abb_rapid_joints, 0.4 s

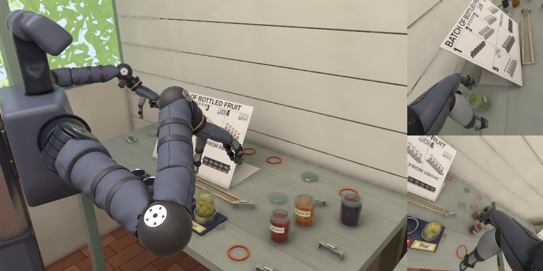R joints 51 74 -25 140 72 -95 55, 405 -284 242, 0 0 -100, 100 0 0, 96, tips 15 -12 123, 21 106 124, 4 106 125, -13 107 122, -28 104 102. L joints 83 85 -85 98 105 -54 -26, 500 432 141, 0 0 -100, -83 56 0, 79, tips 15 0 124, 24 -93 125, 6 -94 125, -10 -40 66, -21 -39 59. Torso joints 690. Base. Camera -20 -1044 700, 42 81 -40, 87 -48 -6
T_ROB_R: MoveAbsJ [51.4,74.4,-25.5,140.0,72.3,-94.9,54.6], vmax, fine, tool0;
T_ROB_R: g_MoveTo 96.0;
T_ROB_R: Set_thumb [14.9,-12.0,123.1];
T_ROB_R: Set_index [21.1,105.6,124.2];
T_ROB_R: Set_middle [3.9,106.3,125.3];
T_ROB_R: Set_ring [-12.6,106.7,121.6];
T_ROB_R: Set_little [-28.2,104.3,102.2];
T_ROB_L: MoveAbsJ [82.7,85.4,-84.7,98.3,104.8,-54.3,-26.4], vmax, fine, tool0;
T_ROB_L: g_MoveTo 78.8;
T_ROB_L: Set_thumb [14.6,0.4,124.4];
T_ROB_L: Set_index [24.0,-93.3,125.4];
T_ROB_L: Set_middle [5.9,-93.5,125.4];
T_ROB_L: Set_ring [-9.9,-40.2,66.0];
T_ROB_L: Set_little [-21.0,-39.3,59.4];
Set_torso [689.9];
Set_base [0.0,0.0,0.0];

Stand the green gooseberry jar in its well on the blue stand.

T_ROB_R: MoveAbsJ [51.4,74.5,-25.4,140.1,72.4,-94.9,54.7], vmax, fine, tool0;
T_ROB_L: MoveAbsJ [80.3,77.9,-84.8,88.5,102.7,-51.3,-25.4], vmax, fine, tool0;
T_ROB_L: g_MoveTo 78.6;
T_ROB_L: Set_thumb [14.7,0.5,124.4];
T_ROB_L: Set_index [24.0,-93.4,125.4];
T_ROB_L: Set_middle [5.8,-93.7,125.4];
T_ROB_L: Set_ring [-10.0,-40.2,65.8];
T_ROB_L: Set_little [-20.8,-39.3,59.4];
